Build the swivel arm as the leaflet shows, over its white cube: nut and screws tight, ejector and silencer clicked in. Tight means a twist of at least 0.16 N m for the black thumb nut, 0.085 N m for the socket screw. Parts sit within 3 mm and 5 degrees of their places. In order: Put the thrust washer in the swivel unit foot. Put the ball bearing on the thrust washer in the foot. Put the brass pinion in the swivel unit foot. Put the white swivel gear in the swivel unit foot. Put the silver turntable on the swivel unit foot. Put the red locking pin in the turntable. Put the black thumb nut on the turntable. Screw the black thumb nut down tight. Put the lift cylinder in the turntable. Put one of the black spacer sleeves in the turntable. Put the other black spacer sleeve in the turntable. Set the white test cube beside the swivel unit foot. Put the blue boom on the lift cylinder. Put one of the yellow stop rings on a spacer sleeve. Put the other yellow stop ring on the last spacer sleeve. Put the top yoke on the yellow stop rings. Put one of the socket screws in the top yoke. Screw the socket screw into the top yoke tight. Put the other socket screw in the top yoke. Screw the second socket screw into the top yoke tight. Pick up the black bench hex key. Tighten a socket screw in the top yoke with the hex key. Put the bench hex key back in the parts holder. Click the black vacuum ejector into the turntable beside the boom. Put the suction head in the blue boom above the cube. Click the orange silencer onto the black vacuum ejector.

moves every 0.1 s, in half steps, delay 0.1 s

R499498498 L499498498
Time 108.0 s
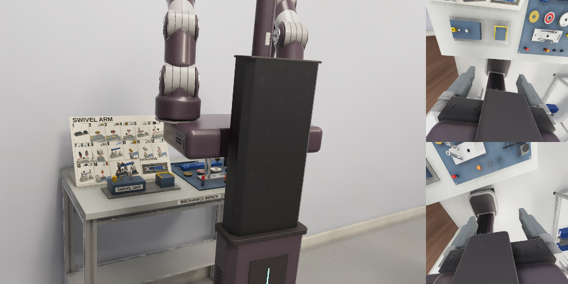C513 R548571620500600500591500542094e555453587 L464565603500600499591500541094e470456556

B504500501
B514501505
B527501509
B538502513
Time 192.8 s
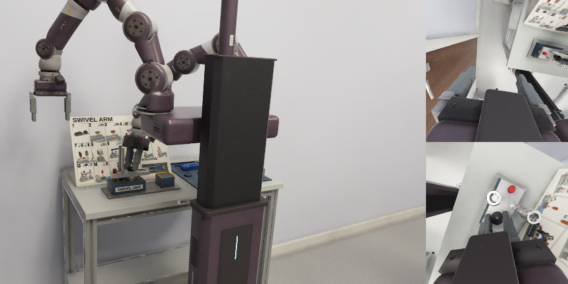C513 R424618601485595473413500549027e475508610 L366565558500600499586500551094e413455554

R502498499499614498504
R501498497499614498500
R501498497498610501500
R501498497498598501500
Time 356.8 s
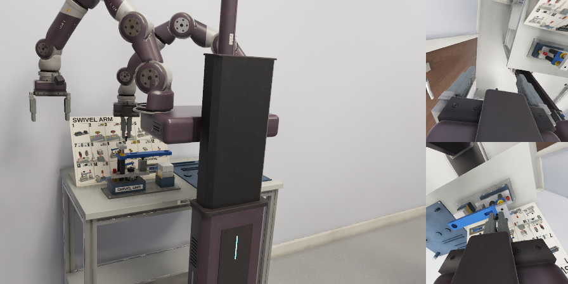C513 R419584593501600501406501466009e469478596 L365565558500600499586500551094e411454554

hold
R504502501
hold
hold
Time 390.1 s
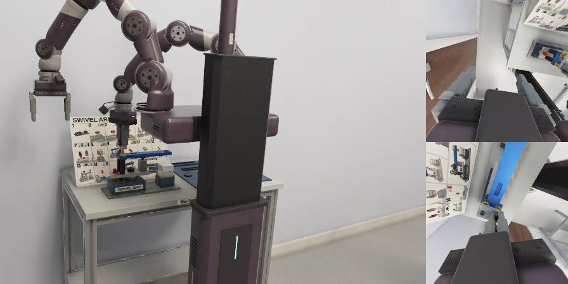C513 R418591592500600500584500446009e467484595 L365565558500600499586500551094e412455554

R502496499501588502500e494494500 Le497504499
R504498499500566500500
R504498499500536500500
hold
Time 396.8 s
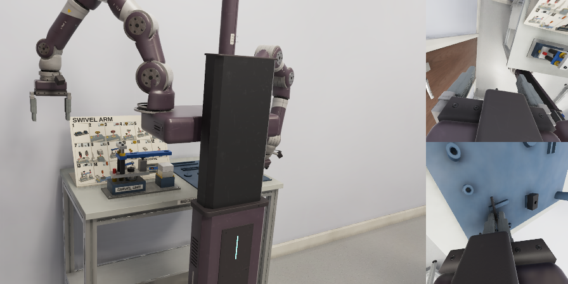C513 R554637672474587543456450574011e575518653 L366564558500600499586500551094e412455554

R500500500
hold
hold
hold
R502484499
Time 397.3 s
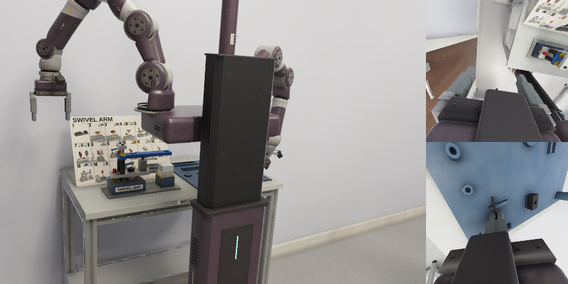C513 R554637672474587543456450574004e575519653 L366564558500600499586500551094e412455554

R495470498497502499500
R468464486487508494500
R439464470476518487500
R419464460467524484500
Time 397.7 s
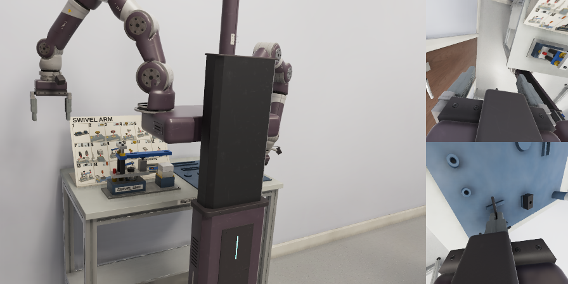C513 R550631670479590538458457580004e563509657 L366564558500600499586501551094e412455554

R406466454463526485500
R403466451461528486500
R403466451464528487500
R403466451468528494500
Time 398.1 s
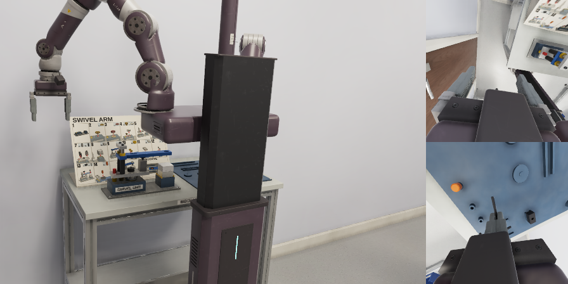C513 R532625662495598518470481594004e537499661 L366565558500600499586501551094e412455554

R399464452477528500500
R400464456484528501500
R401464458492528503500
R400464461497528503500
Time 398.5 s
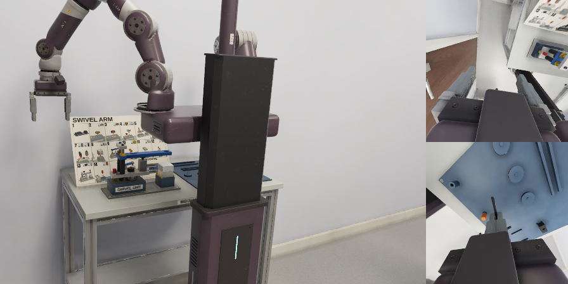C513 R511617651501600502490499600004e509490654 L366565558500600499586501551094e412455554

R400466463497528503500
R401464464499528503500e431466441 Le500502500
R403464466499528503500e446470441 Le496498499
R408466466494528502500e477478434 Le496498499
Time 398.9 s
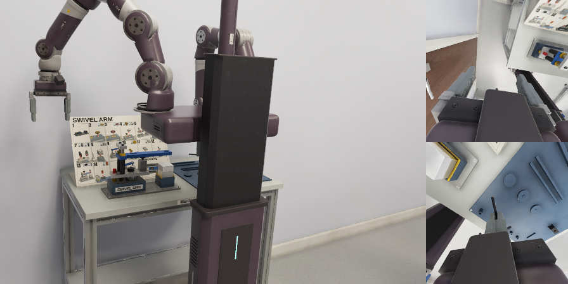C513 R489609642501600501512499599004e492482639 L365565558500600499586500551094e412455554

R409464468491526503500e494482439
R405456465483526506500
R403452459472526512500
R398450457464526517500
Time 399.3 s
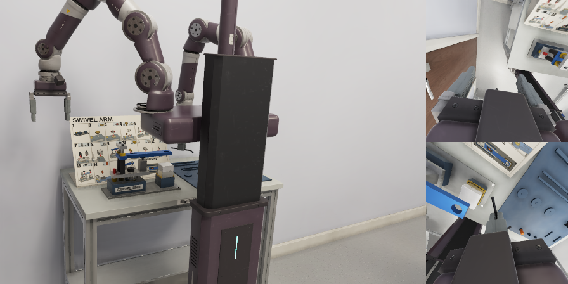C513 R469602634499600494532506595004e487478627 L366565558500600499586500551094e412455554

R391450455457528523500
R389454456452528527500
R389456456454528531500
R388458456455528535500
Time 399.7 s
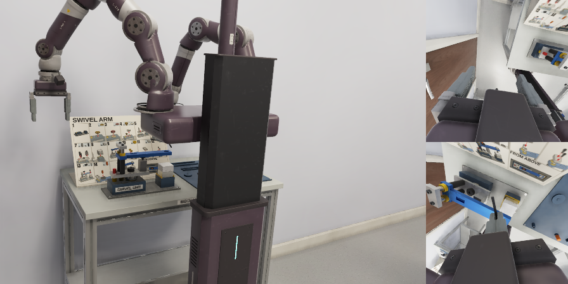C513 R443591622479591464548541577004e486479626 L365565558500600499586500551094e412455554

R386460457456530537500
R386462459458530538500
R388462463461530541500
R407474471468526536500
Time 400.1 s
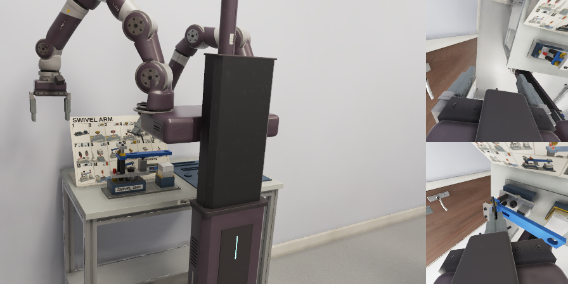C513 R421584613454571448549570552004e483485626 L366565558500600499586500551094e412455554

R437492482478520527500
R467502490489512517500
hold
R501498502
